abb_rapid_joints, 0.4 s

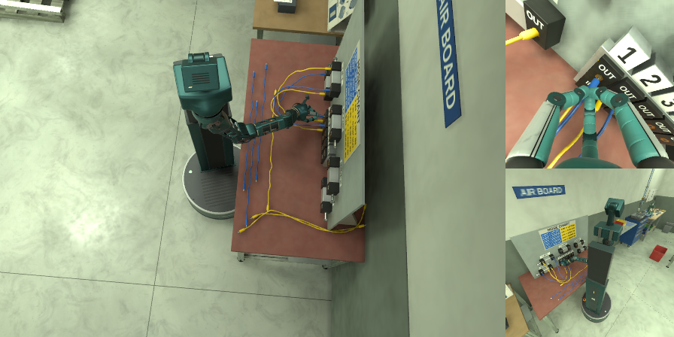R joints -99 16 71 47 -40 53, -31 578 114, 8 83 -55, 100 -4 8, 0, tips 0 -9 154, 5 3 153, -9 5 154. Torso joints 801. Base. Camera 805 -21 2122, -29 9 -95, 22 98 3
MoveAbsJ [-98.7,16.1,70.7,47.2,-39.8,52.9], vmax, fine, tool0;
g_MoveTo 0.0;
Set_thumb [0.0,-9.4,154.2];
Set_index [4.6,2.7,152.9];
Set_middle [-8.5,4.9,154.4];
Set_torso [800.7];
Set_base [0.0,0.0,0.0];

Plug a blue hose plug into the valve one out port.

MoveAbsJ [-98.2,17.2,69.2,48.0,-39.9,51.9], vmax, fine, tool0;
Set_thumb [0.0,1.3,149.2];
Set_index [-3.7,-1.9,148.1];
Set_middle [3.6,-2.6,147.6];
